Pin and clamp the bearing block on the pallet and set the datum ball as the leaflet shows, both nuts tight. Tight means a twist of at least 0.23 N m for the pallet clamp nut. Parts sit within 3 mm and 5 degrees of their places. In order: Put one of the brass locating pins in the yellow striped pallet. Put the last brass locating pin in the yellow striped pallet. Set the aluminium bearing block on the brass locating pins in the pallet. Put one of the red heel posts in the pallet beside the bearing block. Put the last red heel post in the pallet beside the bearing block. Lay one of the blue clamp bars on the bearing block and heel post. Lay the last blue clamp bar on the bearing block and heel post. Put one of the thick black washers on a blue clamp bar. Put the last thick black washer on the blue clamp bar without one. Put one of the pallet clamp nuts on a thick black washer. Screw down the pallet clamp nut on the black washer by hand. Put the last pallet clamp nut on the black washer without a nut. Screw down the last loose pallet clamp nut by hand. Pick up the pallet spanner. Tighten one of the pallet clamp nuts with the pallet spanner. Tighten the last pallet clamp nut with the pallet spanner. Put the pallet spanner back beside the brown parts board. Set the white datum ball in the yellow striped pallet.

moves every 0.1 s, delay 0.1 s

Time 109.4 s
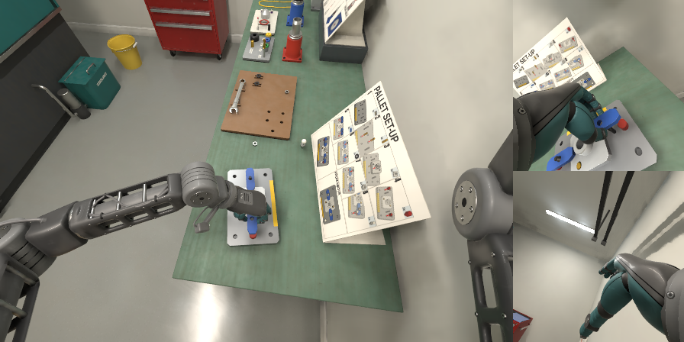C560 R549477343487538592505408538096t515488623i521606624m504606625r487607622e582567278 L496651301500600499400500493023t514472624i523434625m506434625r490457556e389605270 E506560

hold
L500500500
hold
hold
L500501499501499501500
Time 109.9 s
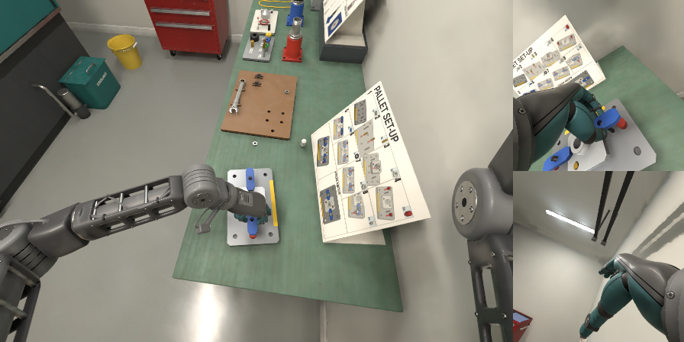C560 R549477343487538592505408538096t515488623i521606624m504606625r487607622e582567278 L496652301500600499400500493023t514472624i523434625m506434625r490457556e389606270 E506560

L500502499502499501500
L501503499
L500505500
L500505500
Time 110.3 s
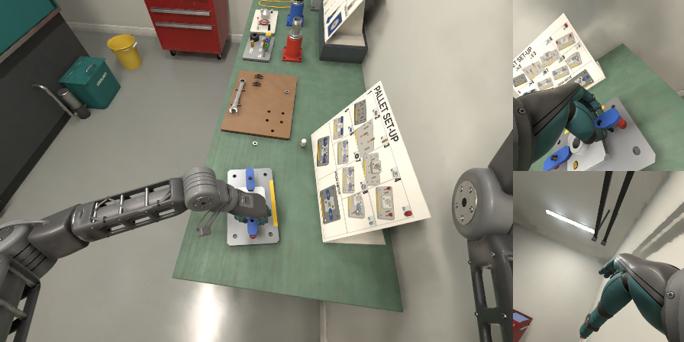C560 R549477343487538592505408538096t515488623i521606624m504606625r487607622e582567278 L496653301499600501400499493023t514472624i523434625m506434625r490457556e389606269 E506560

L500505500
L500505500
L500505500
L500505500
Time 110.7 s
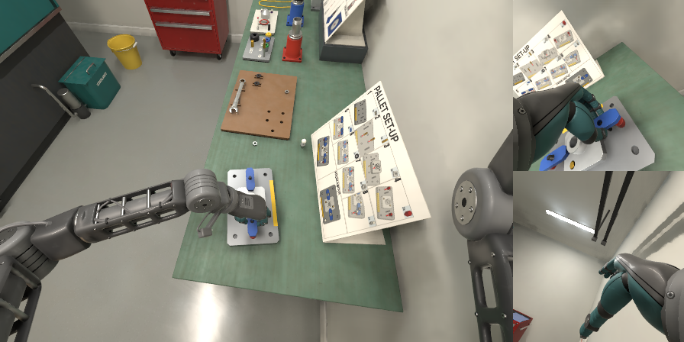C560 R549477343487538592505408538096t515488623i521606624m504606625r487607622e582567278 L496656301499600501400499493023t514472624i523434625m506434625r490457556e389607269 E506560

L500505500
L500505500
L500505500
L500505500i500508498
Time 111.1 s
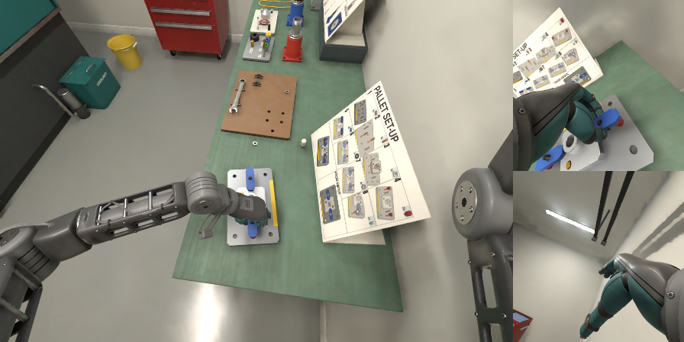C560 R549477343487538592505408538096t515488623i521606624m504606625r487607622e582567278 L496658301499600501400499493023t514472624i523434625m506434625r490457556e389608268 E506560

L500505500
L500503500
L500501500
hold
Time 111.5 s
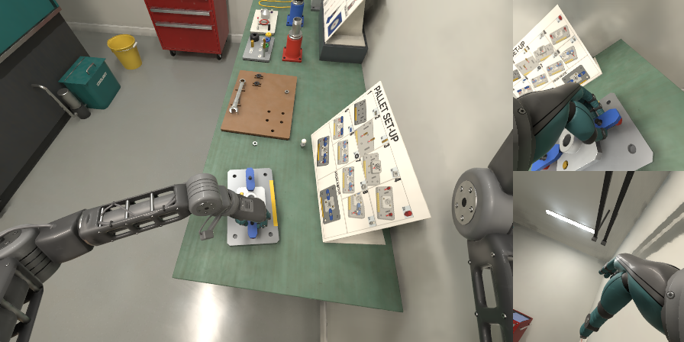C560 R549477343487538592505408538096t515488623i521606624m504606625r487607622e582567278 L496660301499600501400499493023t514472624i524434625m506434625r490457556e389609268 E506560

hold
L500501500t500492498i499504499m500504498
Lt501500500i500500501m500501500
Lt500502500i500498500m500498500
Lt500504500i500496500m500496500
Lt500508500i500492500m500492500r500501502
Lr500501505
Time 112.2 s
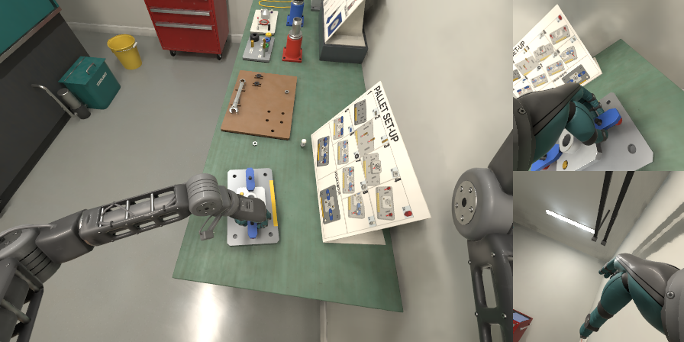C560 R549477343487538592505408538096t515488623i521606624m504606625r487607622e582567278 L496660301499600501400499493033t514477624i524429626m507429625r490457556e389609268 E506560

Lt501504500i500496500m500496500r500501505
Li499499500r500501506
L500497500r500501505
L500491500r500501504
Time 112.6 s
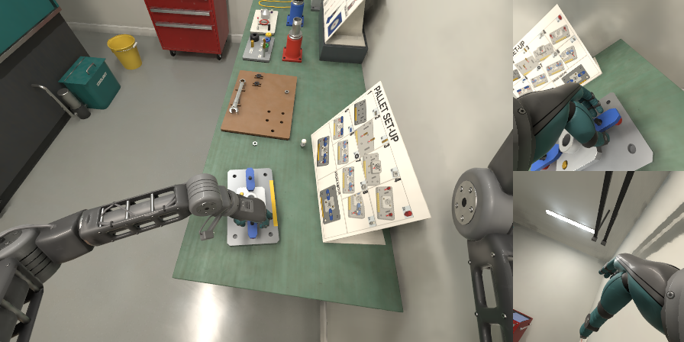C560 R549477343487538592505408538096t515488623i521606624m504606625r487607622e582567278 L496660301499600501400499493041t515481624i524425626m507425625r490459564e389609268 E506560

L500485501
L500481502
L500479509
L500479521
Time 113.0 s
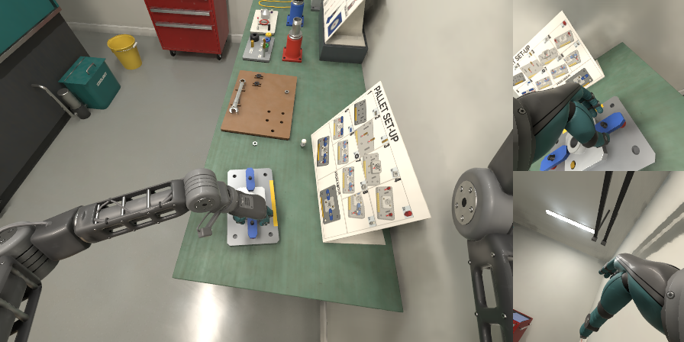C560 R549477343487538592505408538096t515488623i521606624m504606625r487607622e582567278 L496652302499600501400499493041t515481624i523425626m507425625r490460566e389606270 E506560

L500484523
L501492514
hold
hold
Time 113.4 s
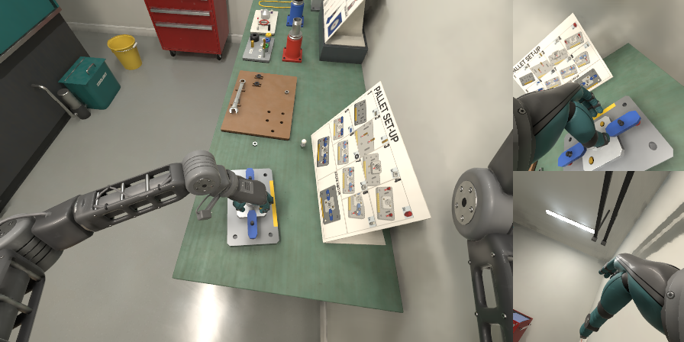C560 R549477343487538592505408538096t515488623i521606624m504606625r487607622e582567278 L496648309499600501400500493041t515481624i523425626m507425625r490460566e391605272 E506560

hold
Li500499500m500501500
Lt500507501i499491501m499509497
Lt500518501i496480501m498524479
Lt500526500i495474499m499529459
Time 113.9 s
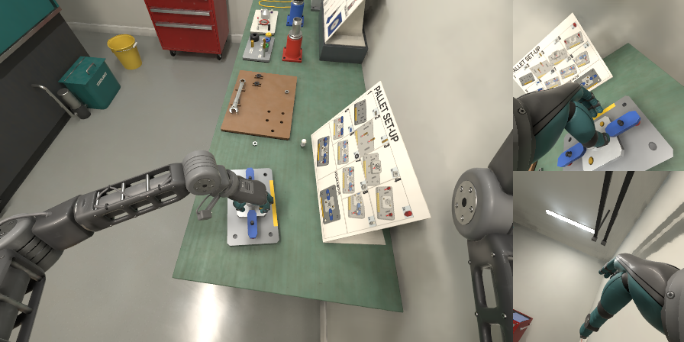C560 R549477343487538592505408538096t515488623i521606624m504606625r487607622e582567278 L496648308499600501400499493045t515485625i523419627m506432623r490460566e391605272 E506560

Lt500523498i494480497m501520460
Li495490497m501506477
Lm501502491
Lm500500495
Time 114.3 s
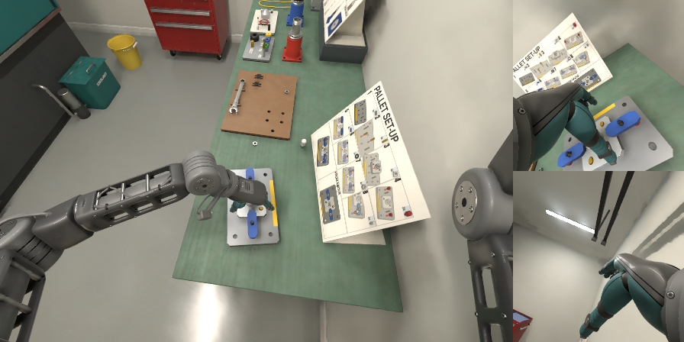C560 R549477343487538592505408538096t515488623i521606624m504606625r487607622e582567278 L496648308499600501400499493070t515511623i516395624m506457579r490460566e391605272 E506560

Lm500499496
L499499503500498500500t500486501i500511501m500499497
L499499508500496500500t500484500
L498498513500494500500t500487498i500513499
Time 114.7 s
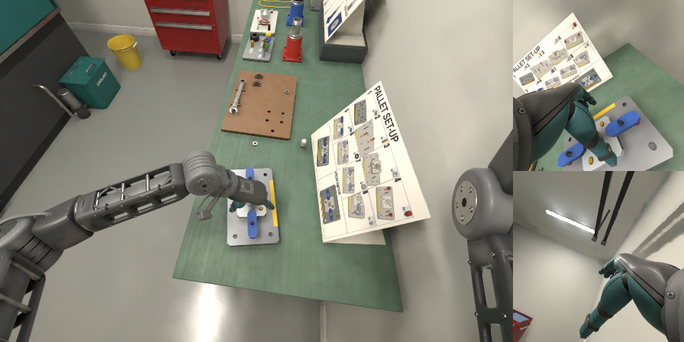C560 R549477343487538592505408538096t515488623i521606624m504606625r487607622e582567278 L496648309499600501400499491059t515504624i515402625m506456574r490460566e391605272 E506560

L498497517500492500500t500491492i500513488
L497496524500489500500t501489485i501514483
L496495531500486500500t501490486i501510486
L495495536500483500500t501489490i501510493
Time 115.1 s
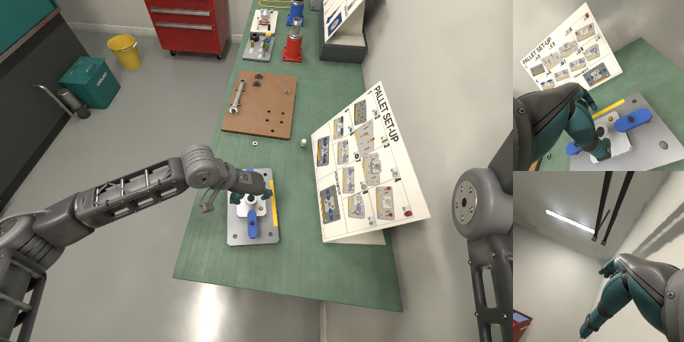C560 R549477343487538592505408538096t515488623i521606624m504606625r487607622e582567278 L495647318499600501403499478033t516487613i516421611m506456574r490460566e392604274 E506560

L494497538501482500500t500496496i500502498e506495507
L495498539501481500500t500493498i501505499m500500498r500500499
L494498539500481500500t500496499i500504500m500500501r500500501
L495499539500482499500t500497500m500500501r500500501
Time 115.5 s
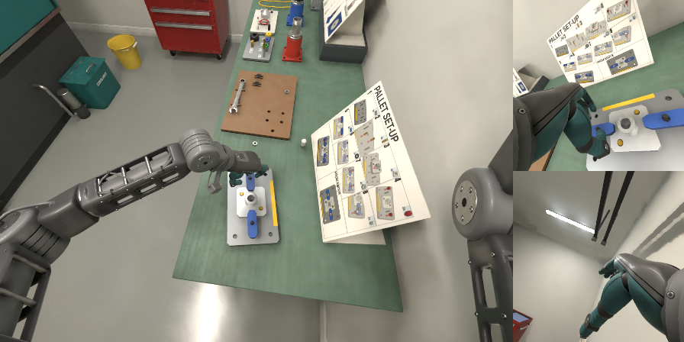C560 R549477343487538592505408538096t515488623i521606624m504606625r487607622e582567278 L492645334499600500412499453022t516479606i517428607m506456573r490460565e396603276 E506560

L495499539501482499500m500500501
L494500539501482500500t500499500
L494500539501481500500i500503499m500500499r500500499
L495501539501481500500t501500500i500501500m500500499r500500499
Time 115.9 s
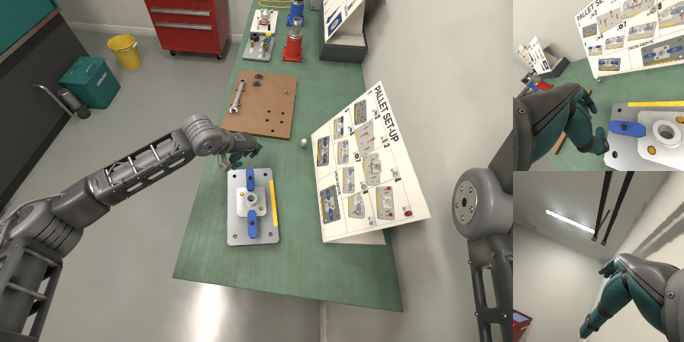C560 R549477343487538592505408538096t515488623i521606624m504606625r487607622e582567278 L490645350500600500427500432018t516476606i517431607m506456574r490460566e401603280 E506560

L495501539500481500500t501500500i500499500m500500501r500501500
L495502539500482500500m500500501r500500501
L494503539501482500500e522494511
L494504539501482500500
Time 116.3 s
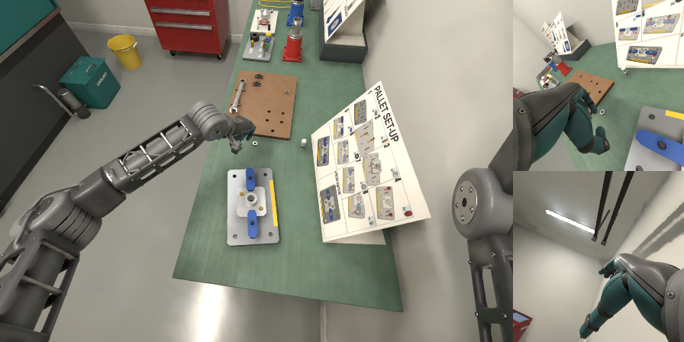C560 R549477343487538592505408538096t515488623i521606624m504606625r487607622e582567278 L488646366500600499448500415017t517476606i517430607m506457575r490460566e411601284 E506560

L495504539501482500500
L497504530501486500500
L498502514501493500500
hold
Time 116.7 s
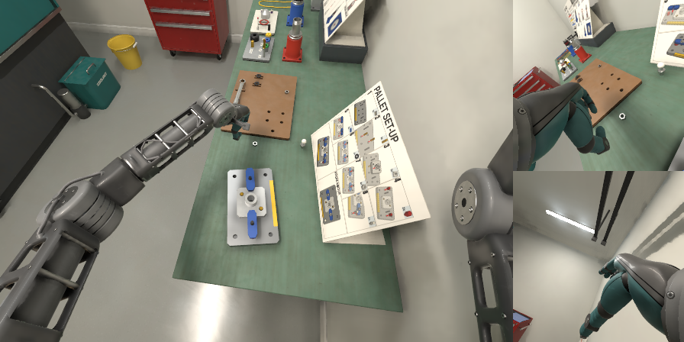C560 R549477343487537592505408538096t515488623i521606624m504606625r487607622e582567278 L486648380501600500468500405017t517476606i517430607m506457575r490460567e419600287 E506560

hold
L501500500
B503500500
B509500500
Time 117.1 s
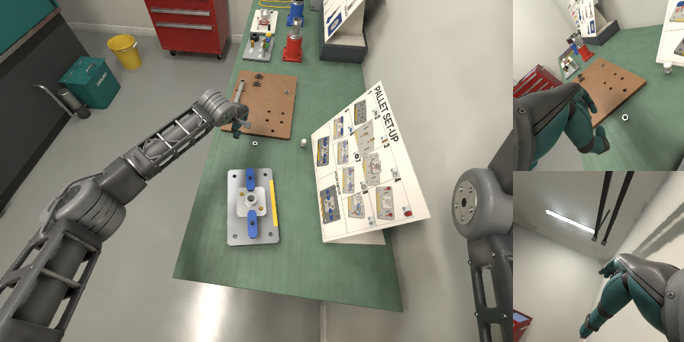C560 R549477343487538592505408538096t515488623i521606624m504606625r487607622e582567278 L486648380501600500469501405017t517476606i517430607m506457575r490460567e419600288 E506560

B519500500
B529499500
B538499500
B546499500
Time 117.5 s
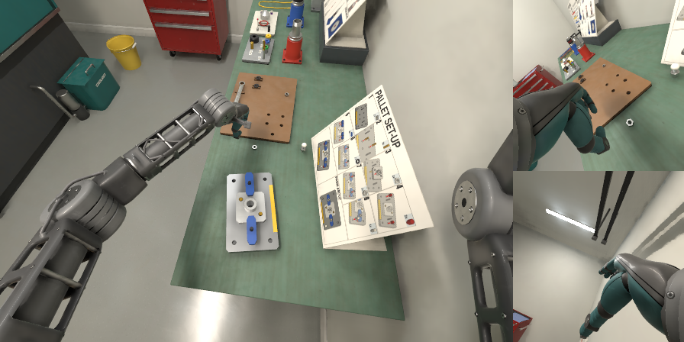C560 R549477343487538592505408538096t515488623i521606624m504606625r487607622e582567280 L486648380501600500469501405017t517476606i517430607m506457575r490460567e420600290 E506560

B554499500
B561499500
B565499500
B569498500
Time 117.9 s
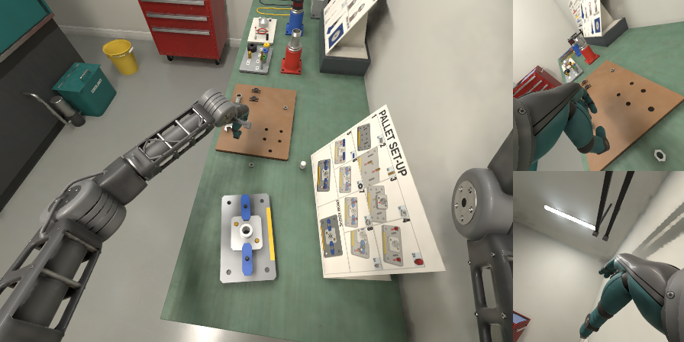C560 R549477343487538592505408538096t515488623i521606624m504606625r487607622e582567281 L486648380501600501469501405017t517476606i517430607m506457575r490460567e420600291 E506560

B571498500
B572499500
B571499500
B568498500
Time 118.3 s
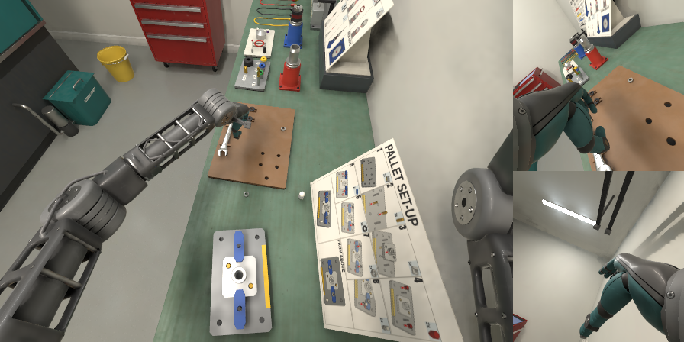C560 R549477343487537592505408538096t515488623i521606624m504606625r487607622e582567281 L486648380501600501469501405017t517476606i517430607m506457575r490460567e420600291 E506560

B565498500
B560499500
B554499501
B547499501
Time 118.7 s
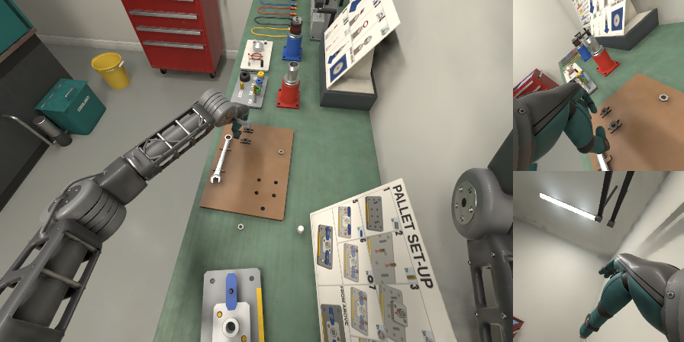C560 R549477343487537592505408538096t515488623i521606624m504606625r487607622e582567280 L486648380501600501469501405017t517476606i517430607m506457575r490460567e420600290 E506560

B538499500
B529499500
B520500500
B510500500
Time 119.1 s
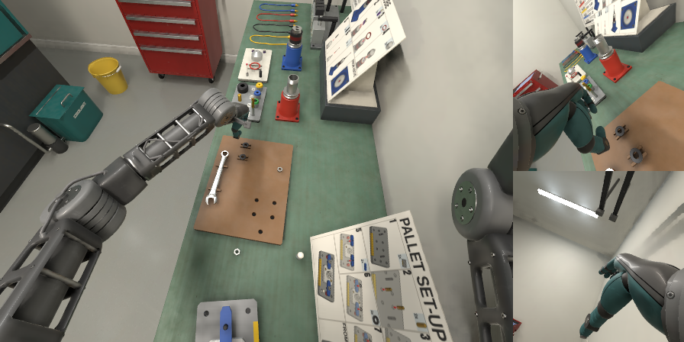C560 R549477343487537592505408538096t515488623i521606624m504606625r487607622e582567278 L486648380501600500469501405017t517476606i517430607m506457575r490460567e419600288 E506560

hold
hold
hold
hold
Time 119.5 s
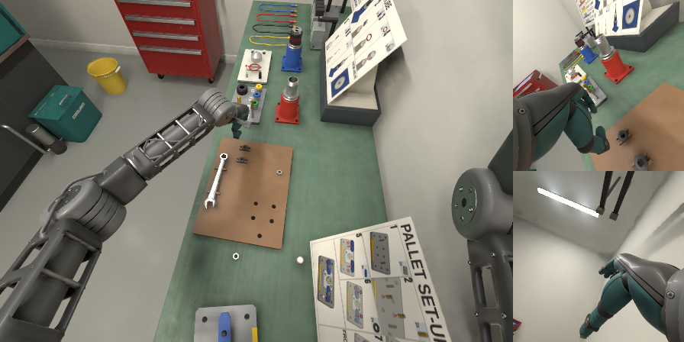C560 R549477343487538592505408538096t515488623i521606624m504606625r487607622e582567278 L486648380501600500469500405017t517476606i517430607m506457575r490460567e419600287 E506560

hold
hold
hold
L501512496t499502500i499498500
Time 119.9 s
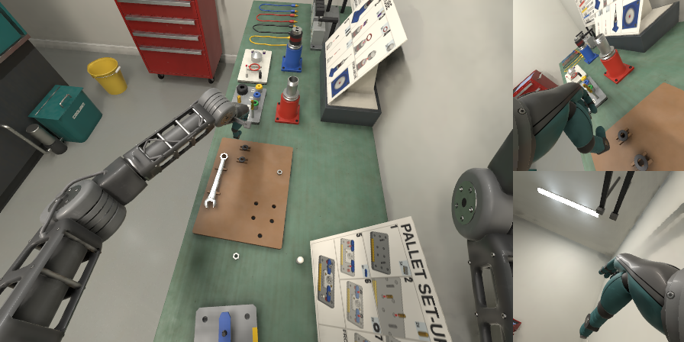C560 R549477343487538592505408538096t515488623i521606624m504606625r487607622e582567278 L486648380501600500469501405017t517476606i517430607m506457575r490460567e419600287 E506560

L503524492
L504534489i500499500
L505535490
L503533494
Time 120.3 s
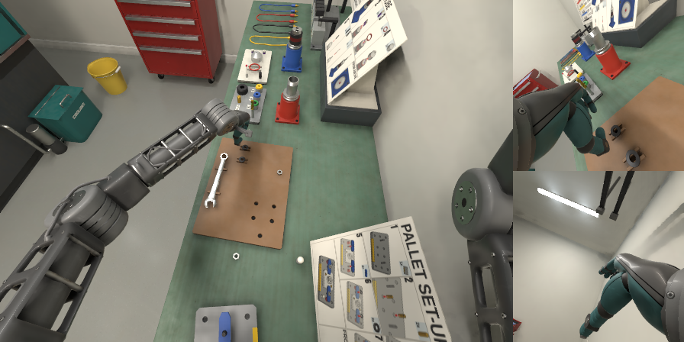C560 R549477343487538592505408538096t515488623i521606624m504606625r487607622e582567278 L487658377500600500469500405020t517478606i517428607m506457575r490460567e420605285 E506560

L501527497
L500520500
L500514500
L500507500
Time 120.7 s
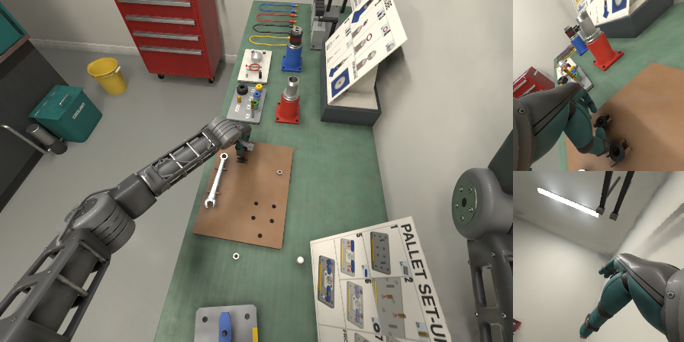C560 R549477343487538592505408538096t515488623i521606624m504606625r487607622e582567278 L487669376500600500469500405020t516478606i517429607m506457575r490460567e422609283 E506560

hold
hold
hold
Lt501495500i501505500
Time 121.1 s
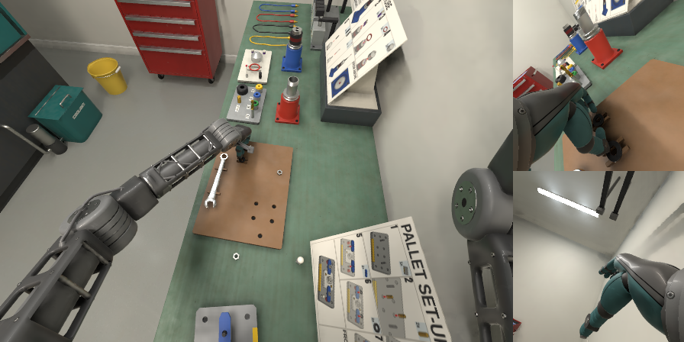C560 R549477343487538592505408538096t515488623i521606624m504606625r487607622e582567278 L487670376500600500469500405020t516478606i517429607m506457575r490460567e422609283 E506560

hold
Li500505500
Li500505500
Lt500499500i500505500
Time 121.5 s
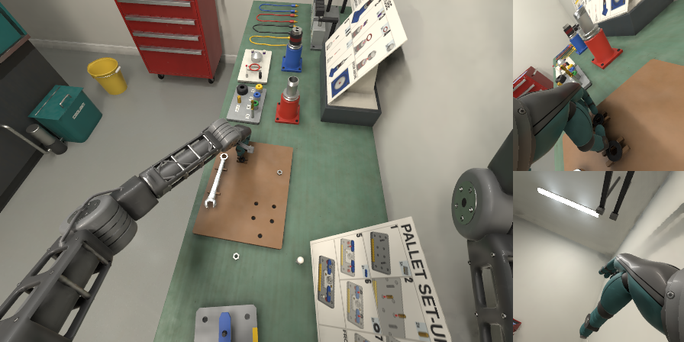C560 R549477343487538592505408538096t515488623i521606624m504606625r487607622e582567278 L487670376500600500469500405012t517473606i517435608m506457575r490460567e422609283 E506560

Lt500498500i501505500
Lt500497500i501505500
Lt500500499i500501500
Lt500498499i500502498m500500498r500500498
Lt500497499i500503498m500500497r500500497
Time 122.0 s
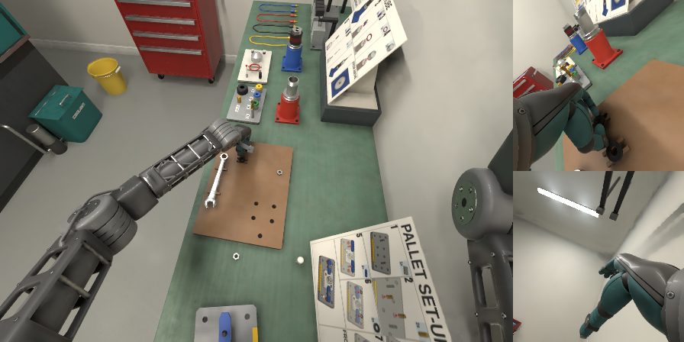C560 R549477343487538592505408538096t515488623i521606624m504606625r487607622e582567278 L487669376500600500469501405010t517472606i518438608m506457575r490460566e422609283 E506560

Lt501496499i501504498m500500497r500500497
Lm500500497r500500497
Lt500497499m500500497r500500497
Lm500500497r500500497
